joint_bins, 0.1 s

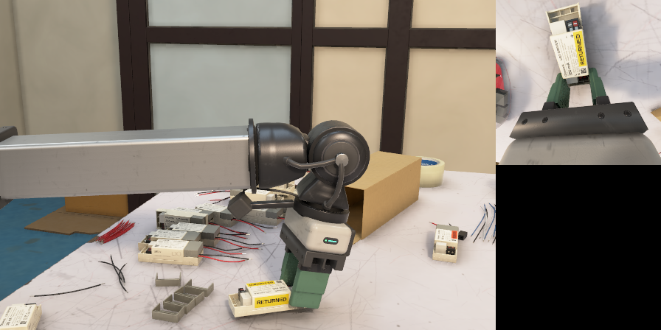R joints 28 93 237 281 -3 -105 -14, 829 -494 28, -22 6 -97, 25 97 0, 34. Camera 457 -1039 368, 46 85 -26, 88 -48 0

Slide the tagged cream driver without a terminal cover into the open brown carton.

128 131 129 128 132 126 146 54
